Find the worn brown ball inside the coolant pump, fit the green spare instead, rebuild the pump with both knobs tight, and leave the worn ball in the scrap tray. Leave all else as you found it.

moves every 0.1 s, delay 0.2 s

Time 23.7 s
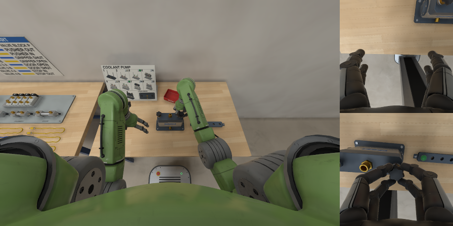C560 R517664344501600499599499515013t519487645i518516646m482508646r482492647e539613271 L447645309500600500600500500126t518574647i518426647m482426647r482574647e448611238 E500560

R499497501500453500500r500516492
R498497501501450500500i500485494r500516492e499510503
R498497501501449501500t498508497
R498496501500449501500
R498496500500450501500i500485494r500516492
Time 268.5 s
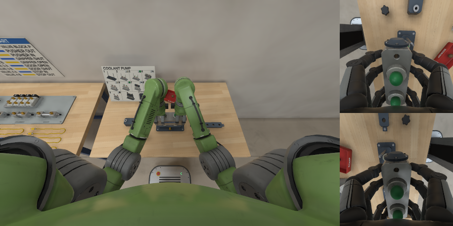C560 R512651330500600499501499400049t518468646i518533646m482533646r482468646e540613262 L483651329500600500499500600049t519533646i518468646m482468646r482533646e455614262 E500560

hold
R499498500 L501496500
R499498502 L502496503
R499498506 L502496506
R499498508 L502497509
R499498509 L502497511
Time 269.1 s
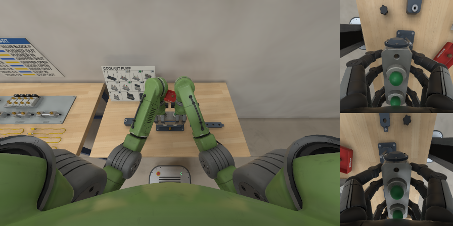C560 R512651332500600499501499400049t518468646i518533646m482533646r482468646e539613263 L483651331500600500499500600049t519533646i518468646m482468646r482533646e456614263 E500560

R499499509 L501497511
R499499510 L501497511
R499500510 L502498511e503497511
R499501509 L501499510
R499502508 L501500510e502498509
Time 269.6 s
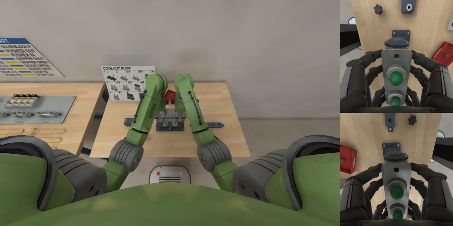C560 R512652337500600499501499400049t518468646i518533646m482533646r482468646e538613268 L483651337500600500500500600049t519533646i518468646m482468646r482533646e457613268 E500560

R499502507e498499507 L501501509
R499503506 L500502508
R499503503t500535486i500450476m500450474r500549474 L500501505
R499502501e499498502 L501500503
hold
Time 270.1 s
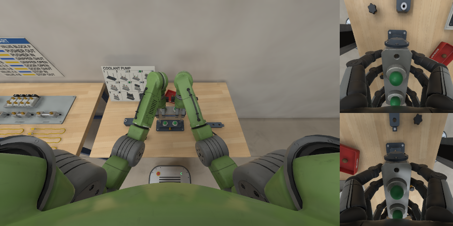C560 R512654342500600499500499400049t518468646i518533646m482533646r482468646e537613272 L483654342500600500500500600049t519533646i518468646m482468646r482533646e458613272 E500560

hold
hold
hold
L501497499
L501498499
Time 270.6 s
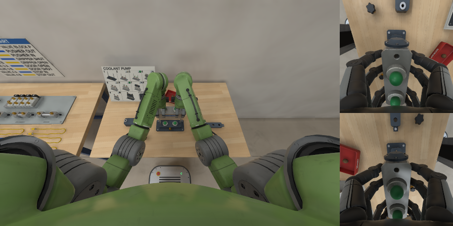C560 R512655343500600499500499400049t519468646i518533646m482533646r482468646e537613273 L484655343500600500500500600049t519533646i518468646m482468646r482533646e458614273 E500560

R499500497 L501499499
R499500497 L501499499
R498500497 L501499499
R498500497 L501499499
R499500497 L501499499
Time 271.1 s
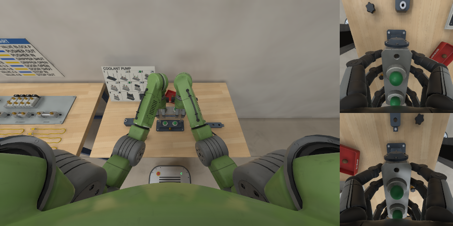C560 R513656343500600499500499400049t519468646i518533646m482533646r482468646e537613272 L484656343500600500500500600049t519533646i518468646m482468646r482533646e458615273 E500560

R499500498 L502499499
hold
R498499497 L501498499
R498499497 L501499498
hold
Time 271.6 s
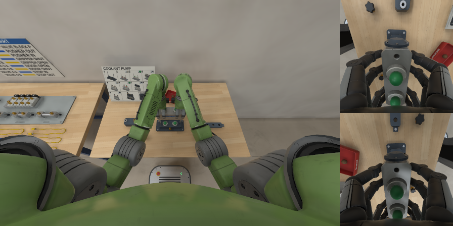C560 R513657343500600499500499400049t519468646i518533646m482533646r482468646e537614272 L484657343500600500500500600049t519533646i518468646m482468646r482533646e458615273 E500560

R498498498
L501497499
Lt500466487i501549474m501549475r501451477
hold
R498498497
R498499497 L501499499
R498501498 L501501499
R498505498 L500504499
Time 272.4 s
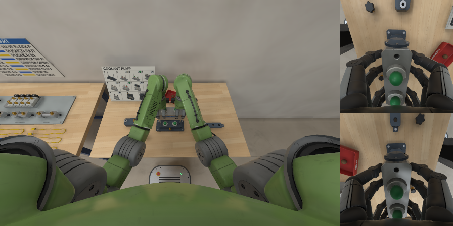C560 R513658343500600499500499400049t519468646i518533646m482533646r482468646e537615272 L484658343500600500500500600049t519533646i518468646m482468646r482533646e458616273 E500560

R498507497 L500507499
R499509496 L501509498
R499510496 L501509498
R499511497 L501510499
R498511498 L500510499
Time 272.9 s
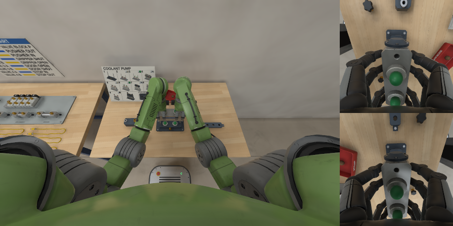C560 R513663343500600499500499400049t519468646i518533646m482533646r482468646e537617272 L484663343500600500500500600049t519533646i518468646m482468646r482533646e458618272 E500560

R498511498 L500510499
R498510498 L501509498
R498509498 L501508497
R499508498 L500508497
R498506499 L500505498
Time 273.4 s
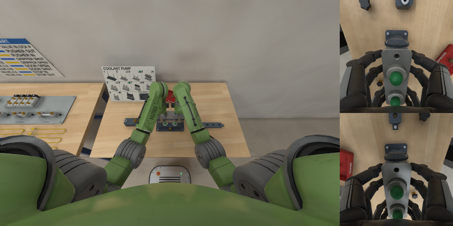C560 R513670343500600499501499400049t519468646i518533646m482533646r482468646e537620271 L484670342500600500500500600049t519533646i518468646m482468646r482533646e458622271 E500560

R499503499 L501503498
R499500498 L501500498
hold
hold
R499500499 L500499498
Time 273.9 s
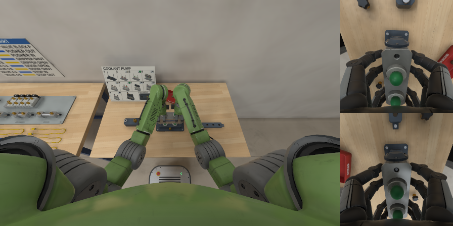C560 R512673343500600499501499400049t519468646i518533646m482533646r482468646e538622271 L484673342500600501499499600049t519533646i518468646m482468646r482533646e458624270 E500560

R499504499 L500502499
R499507499 L500506499
R499509498 L499509498
R499510498 L500510498
R499511498 L500511499
R500511498 L500511499
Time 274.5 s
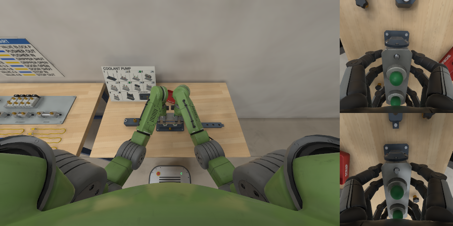C560 R512677343500600499501499400049t518468646i518533646m482533646r482468646e538624271 L483677342500600500499500600049t519533646i518468646m482468646r482533646e457625270 E500560

R500509498 L500511499
R500509499 L500511500
R499510499 L500510500
R499507499 L500507499
R499503499 L500504499
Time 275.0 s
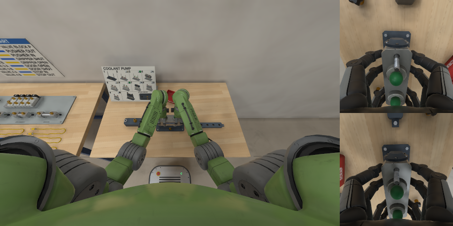C560 R512684343500600499501499400049t519468646i518533646m482533646r482468646e538626270 L484684343500600500500500600049t519533646i518468646m482468646r482533646e457628270 E500560

R499501498 L500501499
R499500498 L500500499
R499500498 L500500499
R499500498 L500501499
R500501498 L500502499
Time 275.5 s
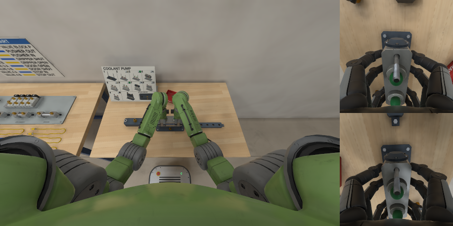C560 R512688343500600499501499400049t519468646i518533646m482533646r482468646e538627270 L483688343500600500500500600049t519533646i518468646m482468646r482533646e457629270 E500560

R500501499 L501502499
R500501499t500534487i501450477 L501502499
R499501498 L500502498
R499500498 L500501498
R499499498
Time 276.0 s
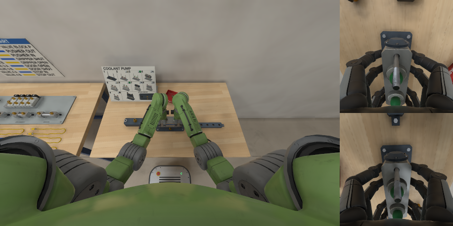C560 R512690343500600499501499400049t519468646i518533646m482533646r482468646e538628270 L484690343500600501500499600049t519533646i518468646m482468646r482533646e457630270 E500560

Ri501453478m501452475r501547475 L501499499t499468488i501547476m501546476r501453478
hold
hold
R499500498t500517495i500474492m500473491r500526491 L501501499t500483495i501526491m501526491r501474492
Rt499500500i500499500m500499500r500501500 Lt501500500i500501500m500501500r500499500
Rt500499500i500501500m500501500r500499500 Lt500501500i500499500m500499500r500501500
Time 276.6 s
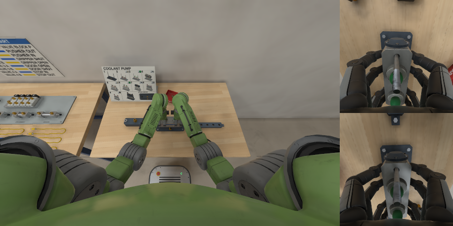C560 R512690343500600500501500400045t519470646i518531646m482531646r482470645e538628271 L484691343500600501499499600045t518531645i518470645m482470645r482531646e457630270 E500560

Rt500499500i500501500m500501500 Lt500501500i500499500r500501500
Rt500499500i500501500m500501500r500499500 Lt500501500i500499500m500499500r500501500
Rt500498500i500502500m500502500r500499500 L500501498t500502500i500499500m500499500r500502500
Rt500491500i500509500m500508500r500491500 Lt500509500i500491500m500491500r500509500
Rt500489500i500512500m500512500r500487500 Lt500512501i500487501m500487501r500512501
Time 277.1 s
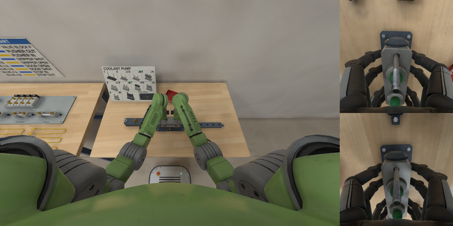C560 R512690344500600500501500400051t519467646i518534646m482533646r482467646e538628271 L484691343500600501499499600051t519534646i518467646m482467646r482533646e457630271 E500560

Ri500509500m500510500r500490500 Lt500509501i500490501m500490501r500509501
hold
Li500499500m500499500r500501500
Rm500500501r500500501
hold
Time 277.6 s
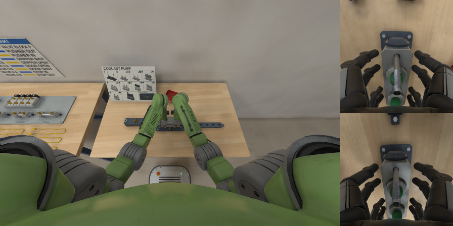C560 R512691343500600500501500400073t519455646i518544646m482545646r482455646e538628271 L484691343500600501499499600074t519545647i518455647m482455647r482544647e457630270 E500560

hold
R500496499 L499494498
R500493500 L498488498
R501489499 L494483499
R503485499 L490479500
R505482499 L483476500
R507480500 L476476499
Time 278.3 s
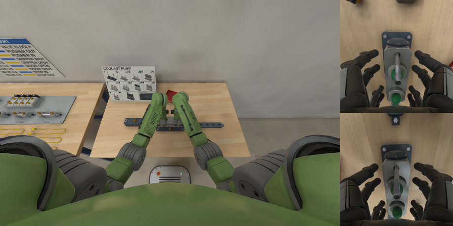C560 R512688343500600500501500400073t519455646i518545646m482545647r482455647e538627270 L483687343500600501499499600074t519545647i518455647m482455647r482545647e457629270 E500560

R511480499 L469478501
R515481498 L464482503
R519483499 L461487503
R522486499 L460491503
R523487498 L460497502
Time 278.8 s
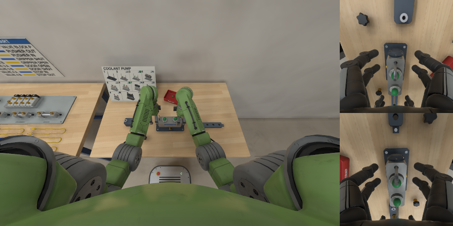C560 R517678343500600500501500400073t519455646i518545646m482545647r482455647e539625270 L469676344501600501499499600074t519545647i518455647m482455647r482545647e453625269 E500560

R524489496 L459502502
R524491497 L460507501
R524492498 L461511500
R524493498 L463517502
R523494499 L467522504
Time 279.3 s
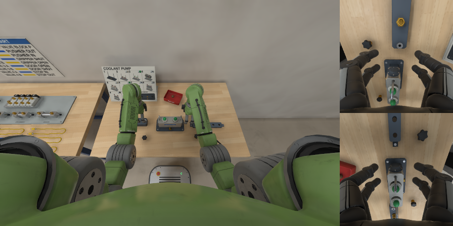C560 R529672343500600500501500400073t519455646i518545646m482545647r482455647e543623268 L447675346501600501499499600074t519545647i518455647m482455647r482545647e448624269 E500560

R523495499 L474528504
R522496498 L480530504
R519497497 L488528502
R516498497 L494525501
R512498498 L497519500
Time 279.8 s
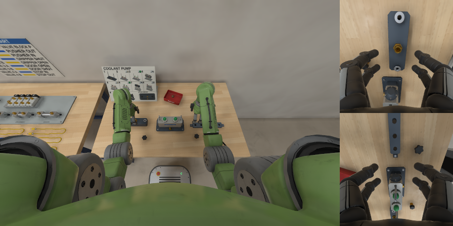C560 R542669342500600500501500400073t519455646i518545646m482545647r482455647e546622267 L431688348501600500499500600074t519545647i518455647m482455647r482545647e444628272 E500560

R508499499 L499512499
R504499500 L500506499
hold
hold
hold
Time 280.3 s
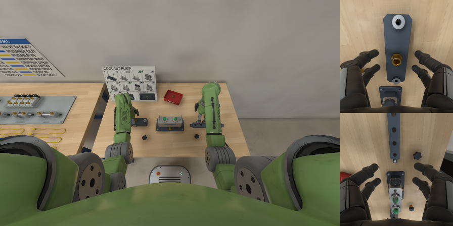C560 R547669342500600500501500400073t519455646i518545646m482545647r482455647e547622267 L429697348500600500499500600074t519545647i518455647m482455647r482545647e443630272 E500560

L500501499t500499500i500501500m500501500
L499503499
L498506500t500496500i500507500m500507500r500494500
L499508500t500498500i500501500m500502500r500499500
L500510500t500495500i500506500m500506500r500494500
L501511499t499500500i500499500m500499500r500501500
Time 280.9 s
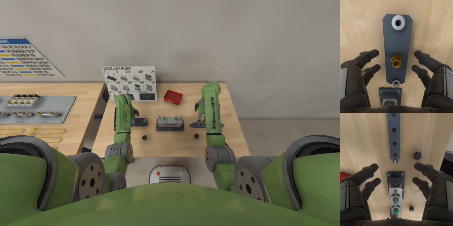C560 R547669342500600500501500400073t519455646i518545646m482545647r482455647e547622267 L429699348500600501499499600071t519544647i518457647m482457647r482544647e443631273 E500560

L501510499t500501500
L500510498t500501500i500498500r500502500
L499507498
L499505498
hold
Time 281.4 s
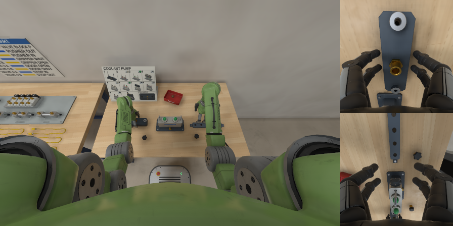C560 R547669342500600500501500400073t519455646i518545646m482545647r482455647e547622267 L429705348500600500499500600068t518542647i518458647m482458647r482542647e443632273 E500560

hold
hold
hold
L500500499t500498500i500502500m500502500r500498500
L501501500t500495499i500507499m500507499r500494499
L501501500t500498500i500502500m500502500r500498500
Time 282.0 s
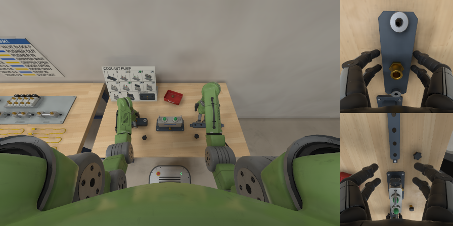C560 R547669342500600500501500400073t519455646i518545646m482545647r482455647e547622267 L429706348500600501499499600068t518542647i518458647m482458647r482542647e443632273 E500560

hold
hold
Lt500495500i500505500m500505500r500495500
Lt500495500i500505500m500505500
Lt500495500i500505500m500505500
Lt500495500i500505500m500505500r500495500
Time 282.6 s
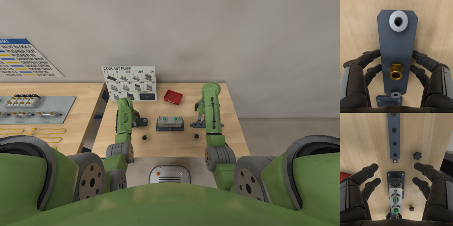C560 R548669342500600500501500400073t519455646i518545646m482545647r482455647e547622267 L429707348500600501499499600058t518537647i518463647m482463647r482537647e443632273 E500560

Lt500499500i500500499m500500501r500495500
Lt500494499i500509499m500509499r500491499
Lt500480494i500530491m500530491r500471491
Lt500467488i500547480m500547479r500455480
Lt500463485i500551475m500551475r500450475
Lm500550475
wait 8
L500498499
hold
hold
L500496499
L500495499
L500493500
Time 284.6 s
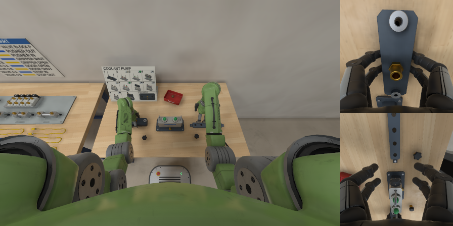C560 R548669342500600499501499400073t519455646i518545646m482545647r482455647e547622266 L429707348500600501499499600049t518532646i518467646m482467646r482532646e443632273 E500560

L500490500
L501489499
L501488498
L501489498
L500490500
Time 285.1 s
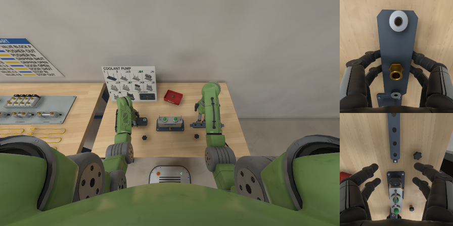C560 R548669342500600499501499400073t519455646i518545646m482545647r482455647e547622266 L429704348500600501499499600049t518532646i518467646m482467646r482532646e443632272 E500560

L500493500
L500494500
L500495500
hold
hold
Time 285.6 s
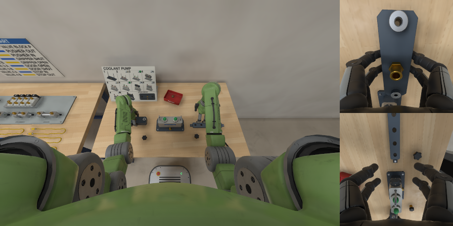C560 R548669342500600499501499400073t519455646i518545646m482545647r482455647e547622266 L429701348500600501499499600049t518532646i518467646m482467646r482532646e443631272 E500560

hold
L500494498
L500490498
L501487499
L503485499
L503481498
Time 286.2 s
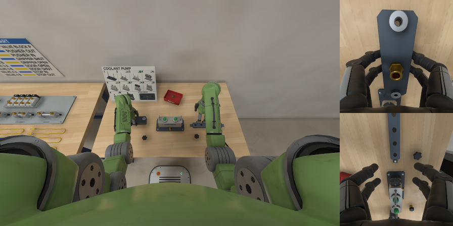C560 R548669342500600499501499400073t519455646i518545646m482545647r482455647e547622266 L428699348500600501499499600049t518532646i518467646m482467646r482532646e443631272 E500560

L501478499
L501475498
L501472497
L502468498e500487502
Re500503501 L503466498
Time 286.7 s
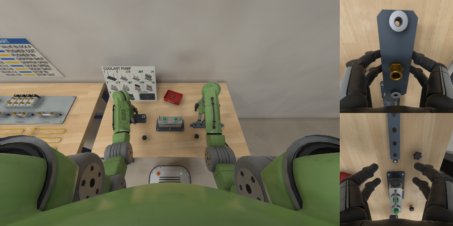C560 R548669342500600499501499400073t519455646i518545646m482545647r482455647e547622266 L429689348500600501499499600049t518532646i518467646m482467646r482532646e443629271 E500560

L505464499
L508464498
L514464498
L520466497
L524471496
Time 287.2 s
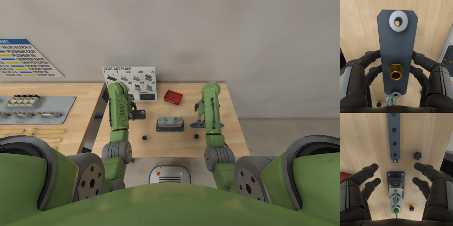C560 R548669342500600499501499400073t519455646i518545646m482545647r482455647e547624266 L432672347500600501499499600049t518532646i518467646m482467646r482532646e444623272 E500560

L526476496
L529481496
L531483496
L533486496
L534488496
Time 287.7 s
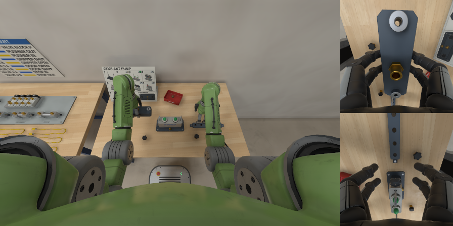C560 R548669342500600499501499400073t519455646i518545646m482545647r482455647e547624267 L445660346500600501499499600049t518532646i518467646m482467646r482532646e447618271 E500560

L535492495
L535495494
L535497495
L535497496
L535498497
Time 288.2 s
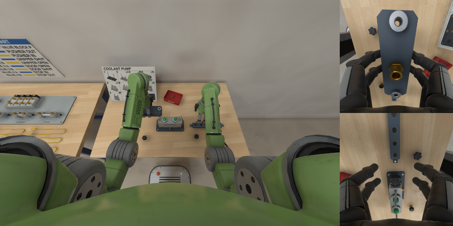C560 R547669342500600499501499400073t519455646i518545646m482545647r482455647e547624267 L463657344500600501499499600049t518532646i518467646m482467646r482532646e452617271 E500560

L535499498
L535500499
L533499498e512498507
L529499498
L525500498
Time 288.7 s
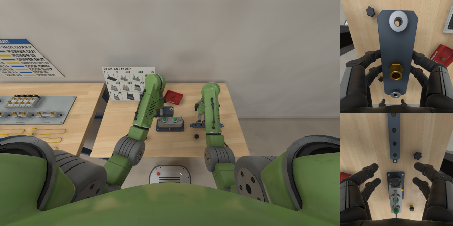C560 R547669342500600499501499400073t519455646i518545646m482545647r482455647e547624266 L482658344500600500499500600049t518532646i518467646m482467646r482532646e458618273 E500560

L522501498
L519502498
L515503498
L512503498
L508504498
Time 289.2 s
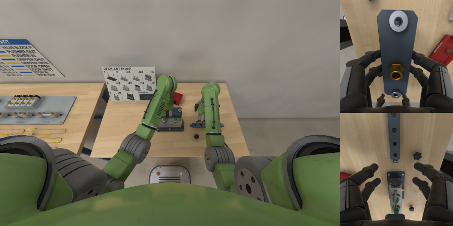C560 R547670342500600500501500400073t519455646i518545646m482545647r482455647e547624266 L495660343500600500499500600049t518532646i518467646m482467646r482532646e463618276 E500560

L504504499
L501501499
hold
hold
hold
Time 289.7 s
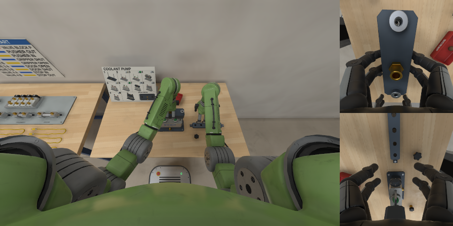C560 R547670342500600499501499400073t519455646i518545646m482545647r482455647e547624266 L498663343500600501499499600049t518532646i518467646m482467646r482532646e464620277 E500560

hold
L499498498
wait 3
R500498498 L499496499
L498497499
L498499498
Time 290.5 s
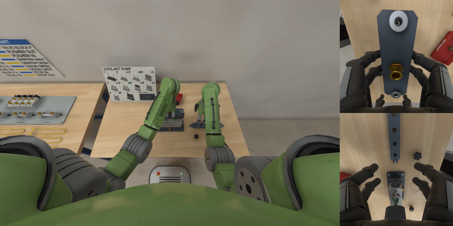C560 R547670342500600499501499400073t519455646i518545646m482545647r482455647e547624266 L498663343500600501499499600049t518532646i518467646m482467646r482532646e464620276 E500560

R499499499 L498500498
L498500498
hold
hold
hold
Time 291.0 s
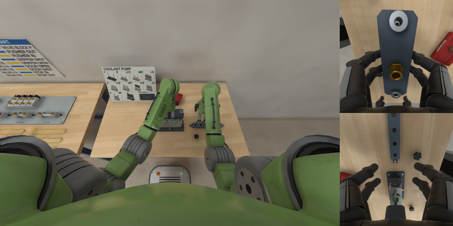C560 R547669342500600499501499400073t519455646i518545646m482545647r482455647e547624266 L497664343500600501499499600049t518532646i518467646m482467646r482532646e463621276 E500560

hold
L500498499
L500499499
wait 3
L499498498
L500499498
L500500498
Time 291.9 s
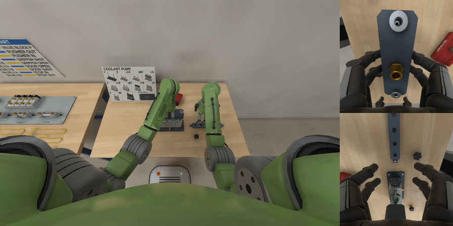C560 R547669342500600499501499400073t519455646i518545646m482545647r482455647e547624266 L497664343500600501499499600049t518532646i518467646m482467646r482532646e463621276 E500560

L500500499
L499500499
L499500499
hold
L500499498
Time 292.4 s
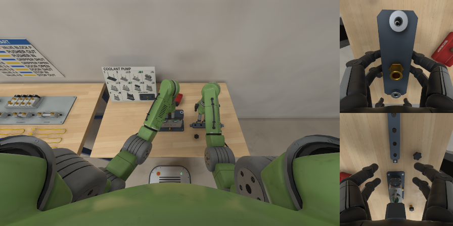C560 R547669342500600499501499400073t519455646i518545646m482545647r482455647e547624266 L497666343500600501499499600049t518532646i518467646m482467646r482532646e463622276 E500560

L500500498
L499502498
L499503499
L499505498
L499505498
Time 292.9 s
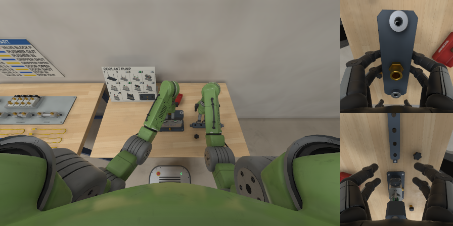C560 R547669342500600499501499400073t519455646i518545646m482545647r482455647e547624266 L497667343500600501499499600049t518532646i518467646m482467646r482532646e463623275 E500560

L499506498
L499506499
L499506499
L499504498
L499502498
